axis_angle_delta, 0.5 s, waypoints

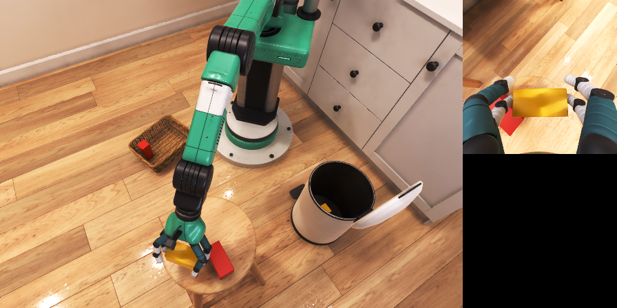R 859 -31 552, 54 -4 -84, -8 -100 0, 80, tips 18 -48 146, 18 48 147, -18 51 146, -18 -51 146. Camera 980 121 1300, -52 -12 -84, -26 97 2

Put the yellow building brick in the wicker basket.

position: -8.5 -7.5 1.2; rotation: 0.34 0.32 -0.88 10.8; gripper: 8.0; thumb: 0.0 0.0 0.0; index: 0.0 0.0 0.0; middle: 0.0 -1.5 -0.1; ring: 0.0 1.5 -0.1
